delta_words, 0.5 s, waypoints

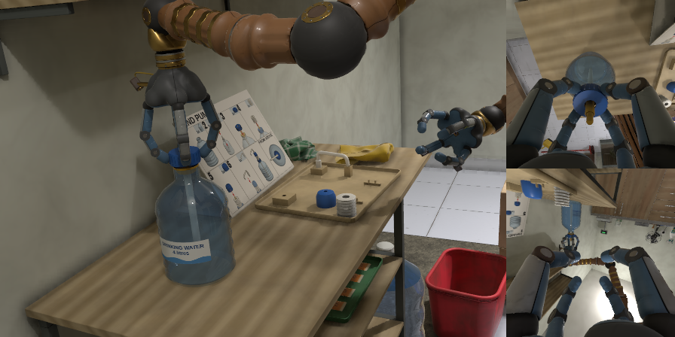R 418 451 1397, -77 -3 -63, 51 -62 -59, 60, tips 0 -40 179, 40 0 179, 0 39 179, -40 0 179. L -179 335 1129, 0 100 -1, -18 1 98, 58, tips 0 38 178, 39 1 179, 0 -39 178, -38 0 179. Camera 615, -3 32 95, 99 10 0

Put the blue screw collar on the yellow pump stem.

R right 0 close 1t500500500i500501500m500500500r500500500 L left 1 down 9 near 2 tipaway 0 close 15t500487495i477500491m500520491r523500490
